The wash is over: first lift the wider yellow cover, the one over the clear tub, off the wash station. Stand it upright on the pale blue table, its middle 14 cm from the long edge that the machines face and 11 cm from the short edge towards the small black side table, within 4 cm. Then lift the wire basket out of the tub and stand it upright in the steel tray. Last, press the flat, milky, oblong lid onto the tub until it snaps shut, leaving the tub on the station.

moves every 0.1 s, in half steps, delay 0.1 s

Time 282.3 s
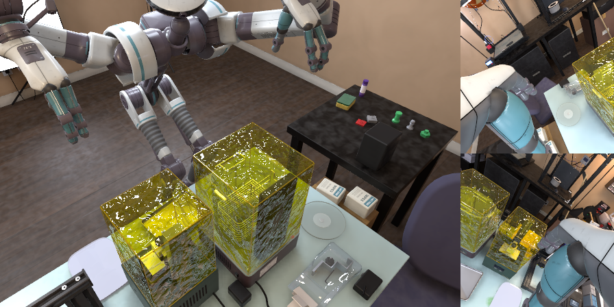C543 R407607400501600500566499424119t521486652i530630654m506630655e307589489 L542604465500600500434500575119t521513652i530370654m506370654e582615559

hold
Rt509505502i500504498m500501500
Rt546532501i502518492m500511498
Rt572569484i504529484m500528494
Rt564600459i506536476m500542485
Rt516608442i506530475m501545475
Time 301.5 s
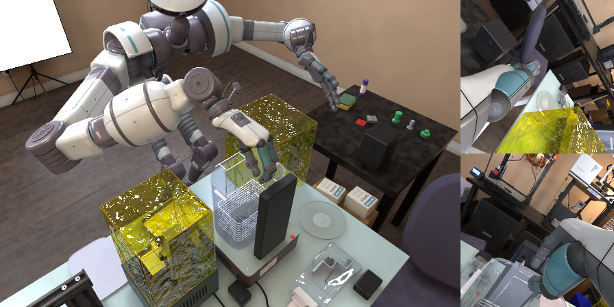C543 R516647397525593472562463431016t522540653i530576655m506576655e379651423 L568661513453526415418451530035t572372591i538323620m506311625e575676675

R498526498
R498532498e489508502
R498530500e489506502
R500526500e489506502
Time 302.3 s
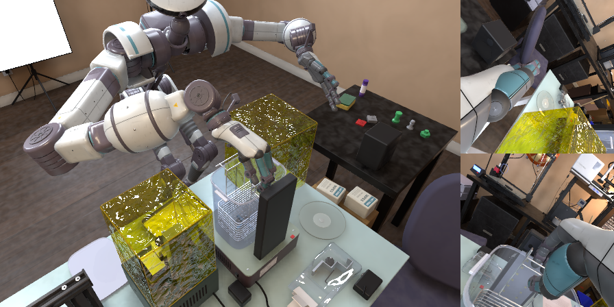C543 R515655396525593472562462431016t522540653i530577655m506575654e376653424 L568661513453526415418451530035t572372591i538323620m506311625e575676675

hold
Rt500504500i500497500m500497501
Rt500505500i500495500m500496501
Rt500505500m500496500
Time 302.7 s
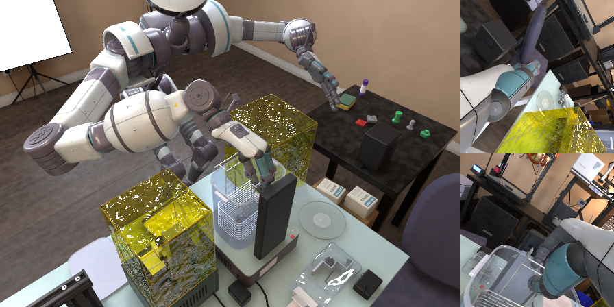C543 R515655396525593472562463431013t522542653i529575655m506574654e376654424 L568661513453526415418451530035t572372591i538323620m506311625e575676675

Rt500505500i500495500
Rt500505500i500495500m500501500
Ri500495500
Rt499505500i500494500
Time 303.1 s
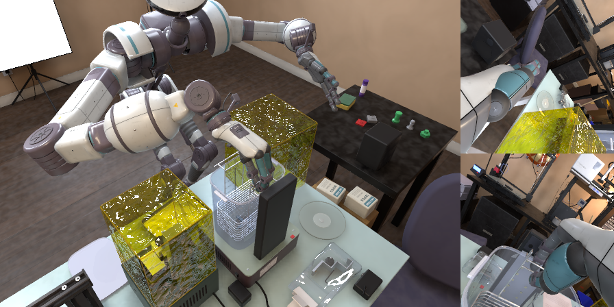C543 R515655396525593472562463431002t522548653i530570655m506570654e376654424 L568661513453526415418451530035t572372591i538323620m506311625e575676675

Rt500503499i500497499m500500501
Rt501508497i500494497m500498500
Rt501513495i500490496m500496499
Rt501513495i500491496m500497498
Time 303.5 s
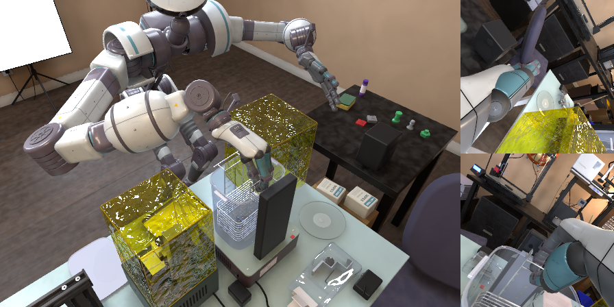C543 R515655396525593472562463431000t522549653i530569655m506569654e376654424 L568661513453526415418451530035t572372591i538323620m506311625e575676675

Rt501513495i500490496m500496498
Ri499490496
Rt501512496
hold
R498500502
R495502507
R490502510
R487502514
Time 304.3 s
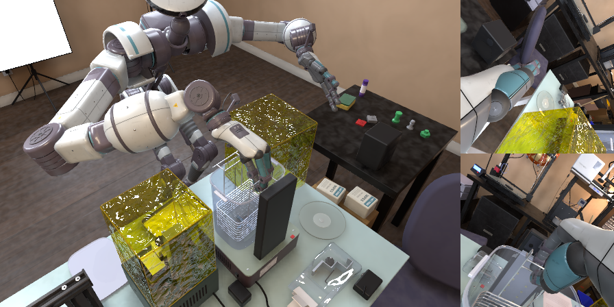C543 R515655397525593472562463431000t521550653i529568654m506569653e376654424 L568661513453526415418451530035t572372591i538323620m506311625e575676675

R487502514
R488502512
R491496506502500502500
R498486502505500505500
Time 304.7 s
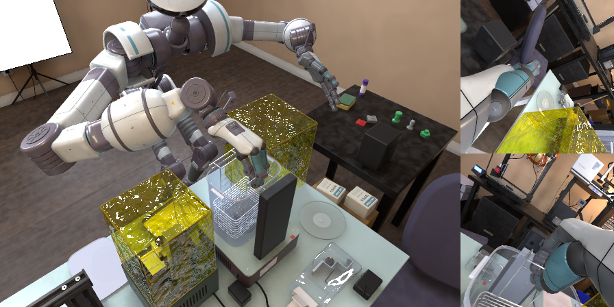C543 R513656399525593472562463431000t521550653i529568654m506569654e374654425 L568661513453526415418451530035t572372591i538323620m506311625e575676675

R503474496509500508500
R505466493511500508500
R506464491512500510500
R507464493514500513500
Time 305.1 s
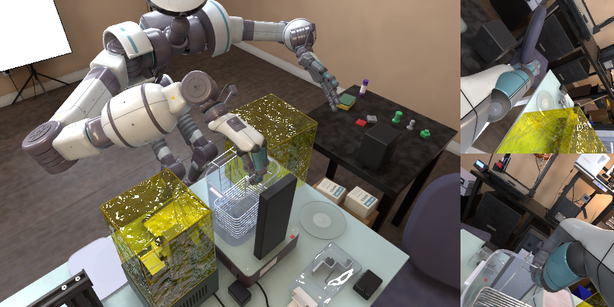C543 R512651399520595477563469429000t521555651i529566654m506568653e377651424 L568661513453526415418451530035t572372591i538323620m506311625e575676675

R505462495516500515500
R505462495516500515500
R505456495514500513500e541464495
R505448495514500513500e541454497
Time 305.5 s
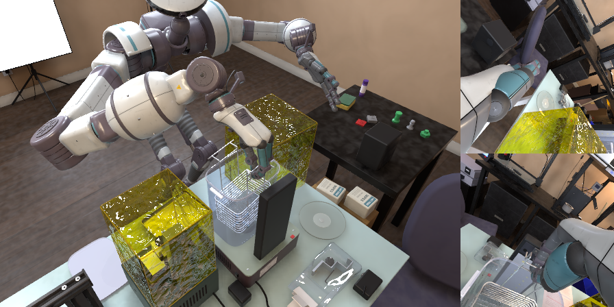C543 R513644398511599488566484426000t521554651i529566654m506568653e386645422 L568661513453526415418451530035t572372591i538323620m506311625e575676675

R503430496510500510500
R502406498
R502390502
R500382500
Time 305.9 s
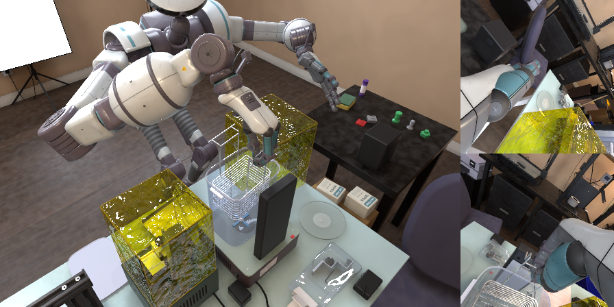C543 R513631398505600495567493426000t521554651i529566654m506568653e394636422 L568662513453526415418451530035t572372591i538323620m506311625e575676675

R500382502e537432509 Le500500498
R500382502e534426512
R481398515
R455424539
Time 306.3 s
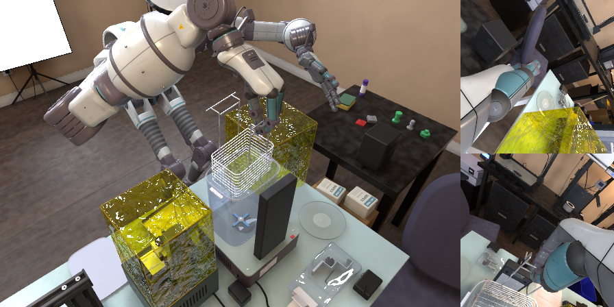C543 R513606398505600495566493426000t521554651i529566654m506568653e402623424 L568662513453526415418451530035t572372591i538323620m506311625e575676675

R427456556500498500500
R413480568
R406496571500496502500e411494507
R407502569e398488512
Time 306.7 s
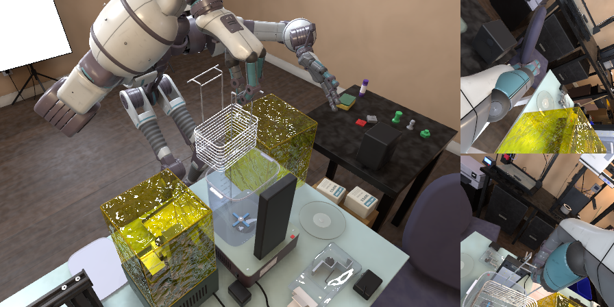C543 R501595408506600495567492426000t521554651i529566654m506568653e395619424 L568661513453526415418451530035t572372591i538323620m506311625e575675675

R400500561502496502500e402492515
R395500552504496501500e408510514
R392506525504494501500e408520516
R394516489504494501500e403532519
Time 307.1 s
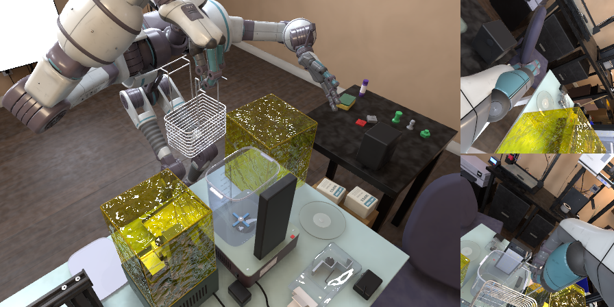C543 R481595421505600494569492428000t521554651i529566654m506568653e375619427 L568661514453526415418451530035t572372591i538323620m506311625e575676675

R412540470502494502500
R438576471502496502500
R467604480
R486614489
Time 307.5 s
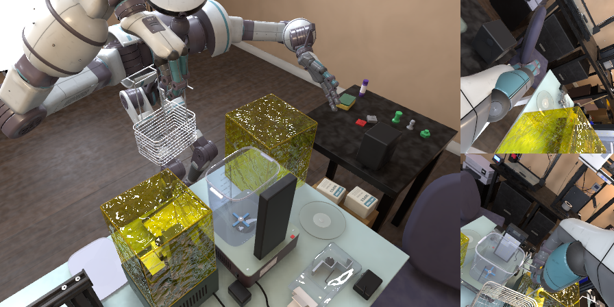C543 R463604418505600494572492431000t521554651i529566654m506568653e356627431 L568661513453526415418451530035t572372591i538323620m506311625e575676675

R494616497e437542525
R498616502e438534530
R498616502
R500616500
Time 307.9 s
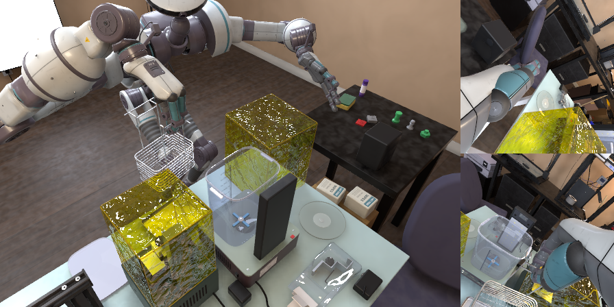C543 R461628417505600495572493431000t521554651i529566654m506568653e342636436 L568661513453526415418451530035t572372591i538323620m506311625e575676675

R500616500
R500616500
R498614502
R498608502
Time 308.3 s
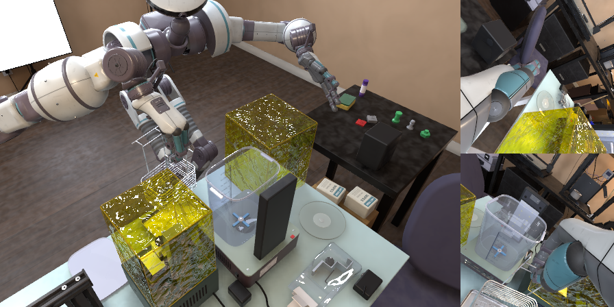C543 R461652417504600495572493431000t521554651i529566654m506568653e333643441 L568661513453526415418451530035t572372591i538323620m506311625e575676675

R500594502
R500570500
R500542500
hold
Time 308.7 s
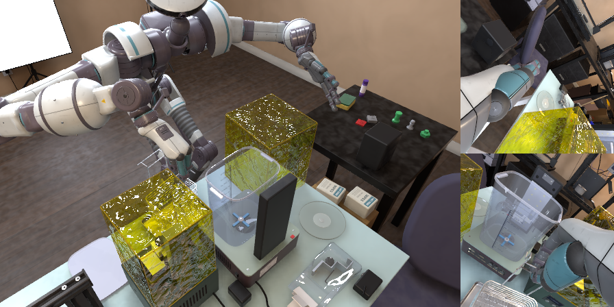C543 R461671417505600495572493431000t521554651i529566654m506568653e327646445 L568661513453526415418451530035t572372591i538323620m506311625e575676675

Rt501509497i500494498
R500498500
hold
R500504500
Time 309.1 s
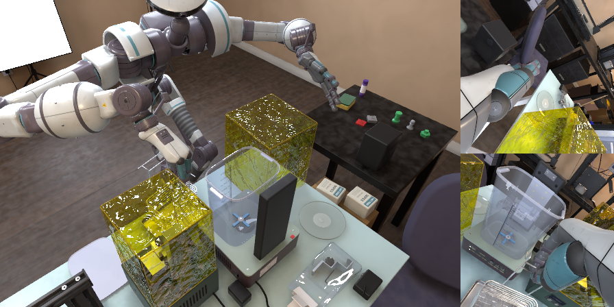C543 R460673417505600495572493431000t521554652i530566654m506568653e327646446 L568661513453526415418451530035t572372591i538323620m506311625e575676675

R499510504500506500500
R499516506500510500500
R501520506500512500500
R499520504
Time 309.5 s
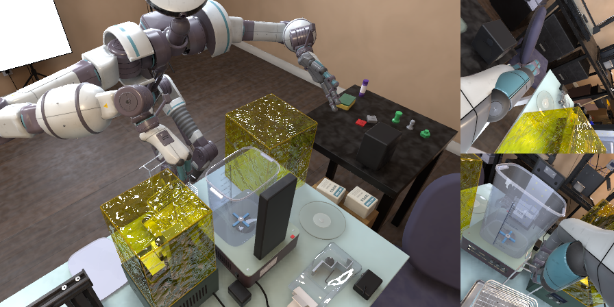C543 R460675417505600495569493428000t521554652i530566654m506568653e327647446 L568661513453526415418451530035t572372591i538323620m506311625e575676675

R500520502500504500500
R500518500
R500518500
R500514500
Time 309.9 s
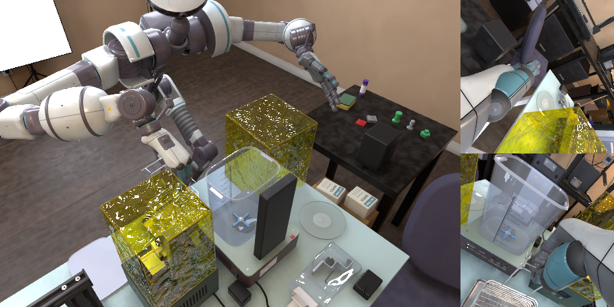C543 R460680418505600495566493426000t521554652i530566654m506568653e326647446 L568661513453526415418451530035t572372591i538323620m506311625e575676675

hold
hold
hold
Rt501507498i500494498m500498500
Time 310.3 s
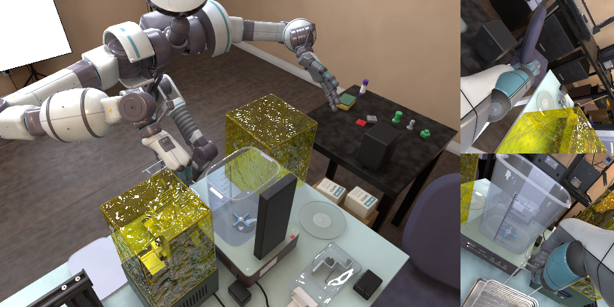C543 R460681418505600494566493426000t521554652i530566654m506568653e326648446 L568661513453526415418451530035t572372591i538323620m506311625e575676675

Rt500502499i500498499m500499500
Rt500499500i500501500m500501500
hold
Ri500501500m500502500
Rt500499500i500501500m500502500
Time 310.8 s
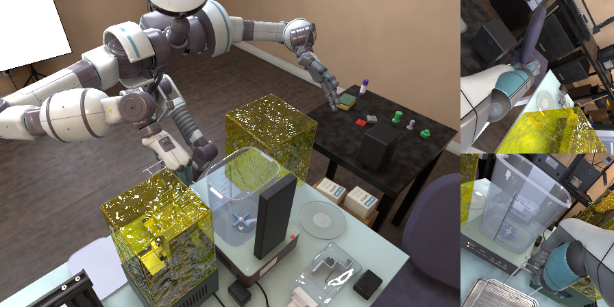C543 R460681418505600494566493426000t521552652i530568654m506568653e326648446 L568661513453526415418451530035t572372591i538323620m506311625e575676675

Rt500497500i500503500m500504500
Rt500490500i500508500m500507500
Rt501487501i500509500m500507501
Rt501488501i500506500
Rt501494501
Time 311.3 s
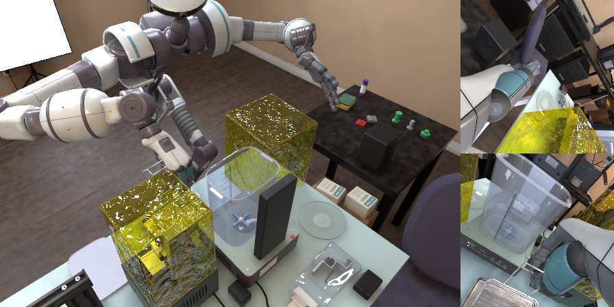C543 R460681418505600495566493426010t521544652i530575654m506575653e326648446 L568661513453526415418451530035t572372591i538323620m506311625e575676675

Rt500499501
hold
Rt500501500
hold
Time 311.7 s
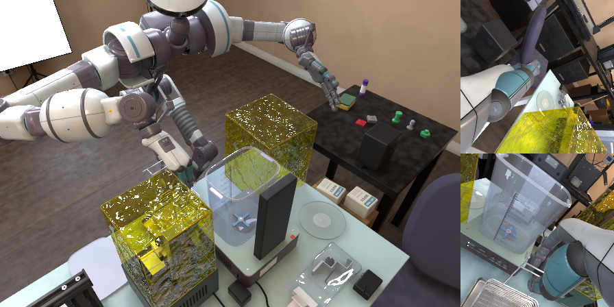C543 R460681418505600495566493426018t521539654i530577654m506577654e326648446 L568661513453526415418451530035t572372591i538323620m506311625e575676675

hold
R500480500
R498458502
R490440510
R481434517500502500500
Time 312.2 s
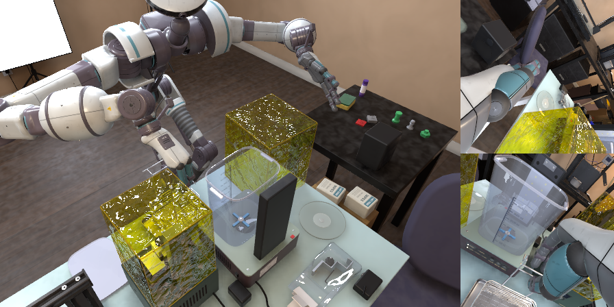C543 R460678418505600495566493426018t522539653i530577654m506577654e327647446 L568661513453526415418451530035t572372591i538323620m506311625e575676675

R456432508500510500500
R435438490502520500500
R419462465502530500500
R416490444502538500500
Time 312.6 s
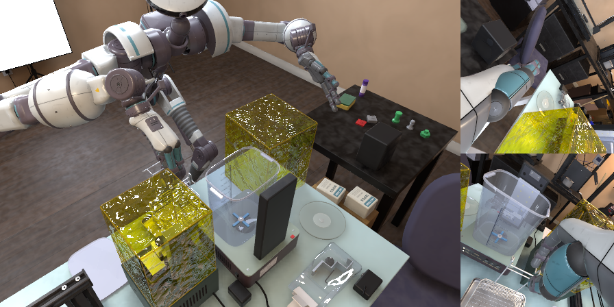C543 R452664419505600494561493421018t522539653i530577654m506577654e322644449 L568661513453526415418451530035t572372591i538323620m506311625e575676675

R417504432502540500500
R417506430502540502500
R417504430502540502500
R419504433500540502500
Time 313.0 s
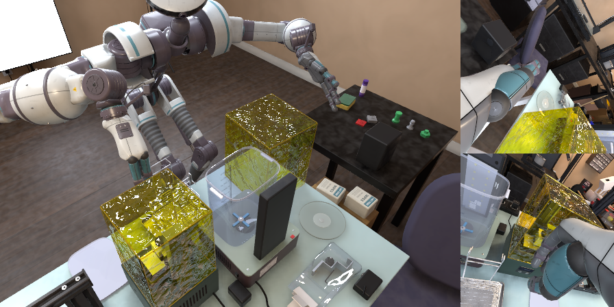C543 R435663407503600495538494408018t522539653i530577654m506577654e314642457 L568661513453526415418451530035t572372591i538323620m506311625e575676675

R419506433500540502500
R421508433500540502500
R426514438500540502500
R433524443500540502500
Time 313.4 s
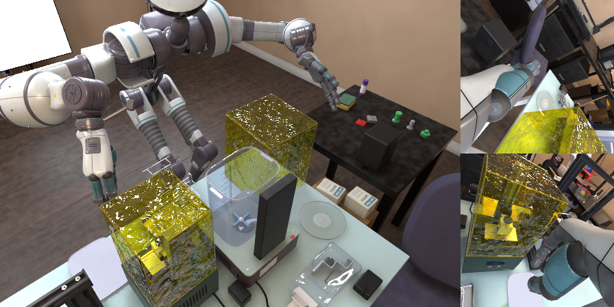C543 R418664393502600496511495401018t522539653i530577654m506577654e310640462 L568661513453526415418451530035t572372591i538323620m506311625e575676675

R440534451500540500500e498506500
R449544456500540502500
R458554464500540502500
R467566470500540502500
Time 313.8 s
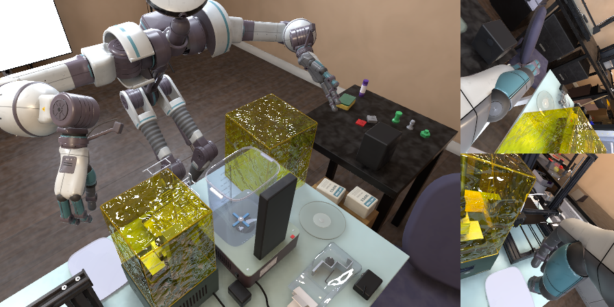C543 R405670383501600496482496402018t522539653i530577654m506577654e309641463 L568661513453526415418451530035t572372591i538323620m506311625e575676675

R476578477500540502500
R484588485500540502500
R492598490502540502500
R497606495502540500500
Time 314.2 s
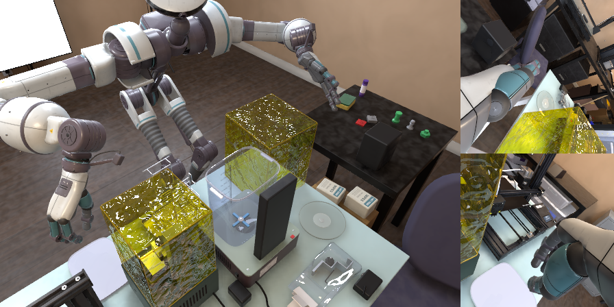C543 R399685378500600497455497411018t522539653i530577654m506577654e311642460 L568661513453526415418451530035t572372591i538323620m506311625e575676675

R500608500500540500500
R500604500500538502500
R502584500500530502500
R502560500502522502500
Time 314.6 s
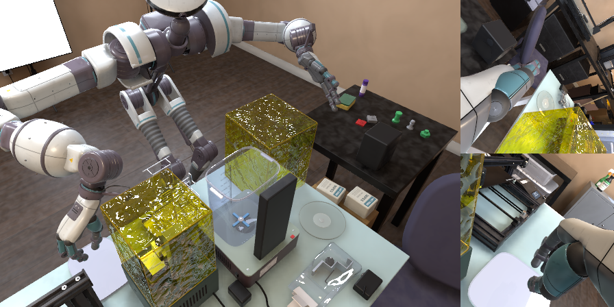C543 R399706377499600498432498427018t522539653i530577654m506577654e317647454 L568661513453526415418451530035t572372591i538323620m506311625e575676675

R500530500500512500500e515504486
R500510502500504500500
hold
hold
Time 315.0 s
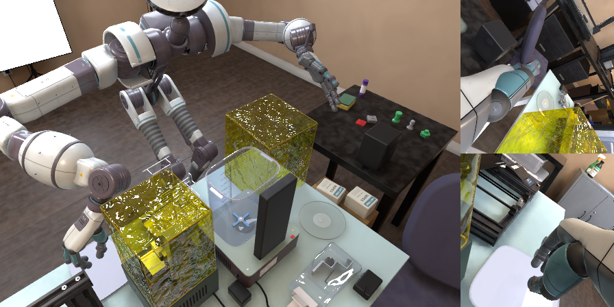C543 R399714377498600498425498434018t522539653i530577654m506577654e320649451 L568661513453526415418451530035t572372591i538323620m506311625e575676675

hold
R500500498t499490502i500514501m500505501
Rt499465502i500542498m500522502
Rt499439493i500564488m499558493
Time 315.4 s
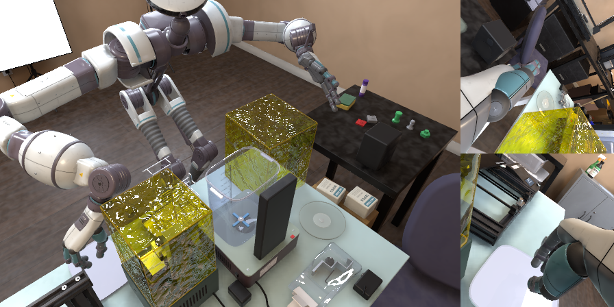C543 R399715377498600499425498434021t521538654i530579654m506578654e320649451 L568661513453526415418451530035t572372591i538323620m506311625e575676675

Rt498432480i500563479m500571481
Rt498451478m500559476
Rt499473482i500519488
Rt502490491i500509492
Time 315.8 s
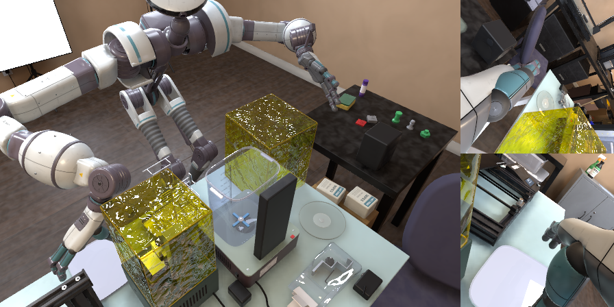C543 R399715377498600499425498434119t519466640i530650638m505649640e320649451 L568661513453526415418451530035t572372591i538323620m506311625e575676675

Rt502495494i500505495
Rt502498497
hold
Ri500500501
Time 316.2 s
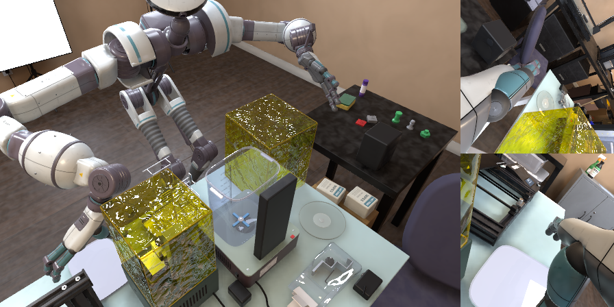C543 R399715377498600499425498434119t521456630i530659630m505660632e320649451 L568661513453526415418451530035t572372591i538323620m506311625e575676675

R500514502t500504503i500497504m500496504
R498534502t500507507i500493507m500493507
R496552501500502500500t500510510i500490509m500490509
R496556501t500511510i500489510m500489510
R497548504t500507505i500495504m500495504
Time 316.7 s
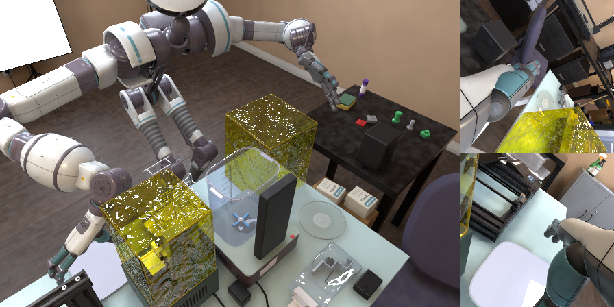C543 R398720377498600499425498434119t521462636i530653637m505654638e321650451 L568661513453526415418451530035t572372591i538323620m506311625e575676675

R500536502t500502501i500495504m500495504
R500526502i500497502
R500524500t500500499
R500518500t500501501
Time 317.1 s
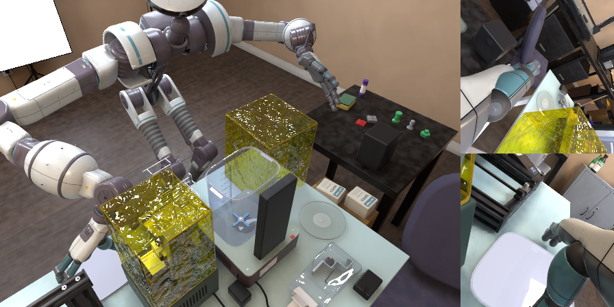C543 R398729378498600499424498435119t521468641i530646643m506646644e321652450 L568661513453526415418451530035t572372591i538323620m506311625e575676675

hold
hold
Rt500503501
Rt500507503i500494503m500496502
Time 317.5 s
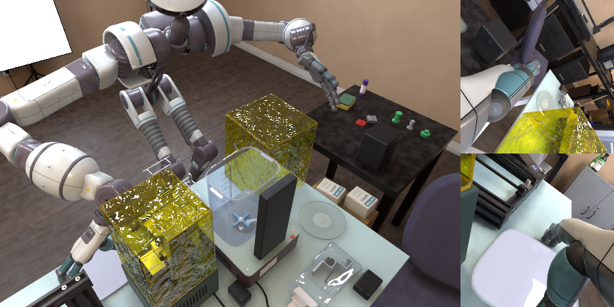C543 R398731378498600499424498435119t521468642i530645644m505645645e322652450 L568661513453526415418451530035t572372591i538323620m506311625e575676675

Rt500513505i500490504m500493502
Rt500511505
Rt500507503i500496502m500495502
Rt500501500i500501500m500500501
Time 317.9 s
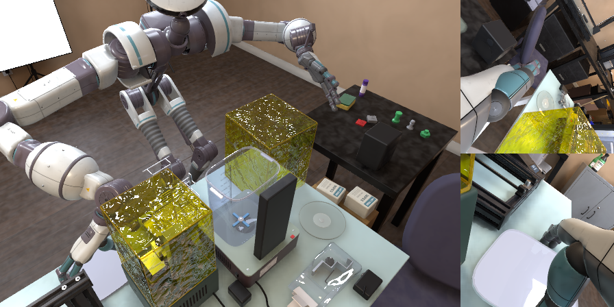C543 R398730378498600499424498435119t521474644i530638647m505641646e321652450 L568661513453526415418451530035t572372591i538323620m506311625e575676675

Rt500500499
Rt500501500i500500501m500500501
Ri500499501
R498502500
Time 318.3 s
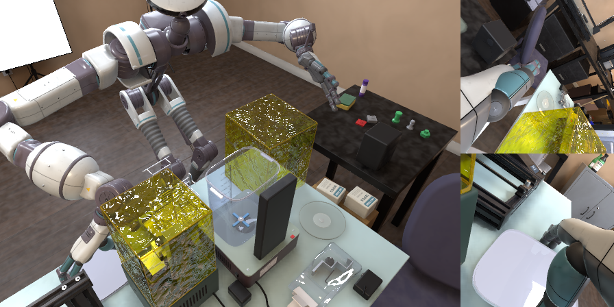C543 R398730378498600498424497435119t521474643i530639647m505641647e322652450 L568661513453526415418451530035t572372591i538323620m506311625e575676675

R498498500m500498502
R498492500
R498486500
R500474502500498500500t500502501i500498501
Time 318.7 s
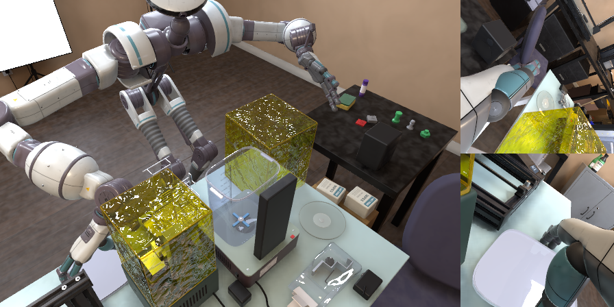C543 R398730378498600499424498435119t521475644i530639648m506640649e321652450 L568661513453526415418451530035t572372591i538323620m506311625e575676675

R499464504m500499500
R502444511500492500500
R503422517500484500500i500497502m500498501
R506400521500478500500t499501501
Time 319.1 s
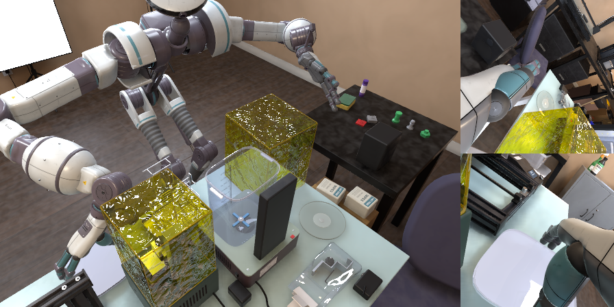C543 R398722379498600498426498433119t522476645i530639648m506640649e319650452 L568661513453526415418451530035t572372591i538323620m506311625e575676675

R508392524500476500500m500497501
R510390524500476500500t499502501
R508390524502476500500
R510390526502476500500
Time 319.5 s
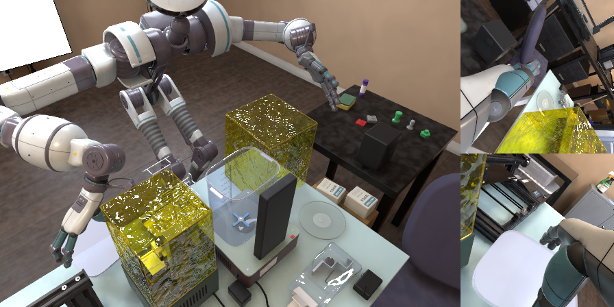C543 R400701384498600497438497422119t521475645i530638649m506639650e314644457 L568661513453526415418451530035t572372591i538323620m506311625e575676675

R515390529500474500500
R522392534500472500500
R528396537502472500500
R535402541502470500500
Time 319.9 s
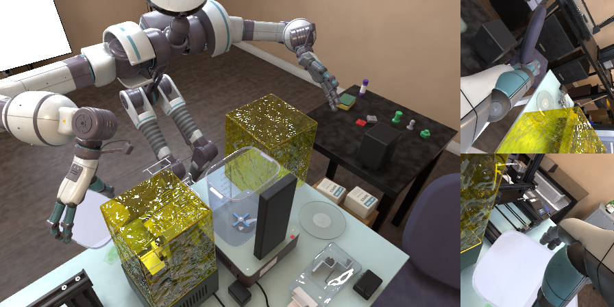C543 R403678390499600497454497411119t521476645i530638649m506639650e311641460 L568661513453526415418451530035t572372591i538323620m506311625e575676675

R545408547502468500500
R554416552500468498500
R561424556500468498500
R569432559502466500500t501502501i500497501m500497501
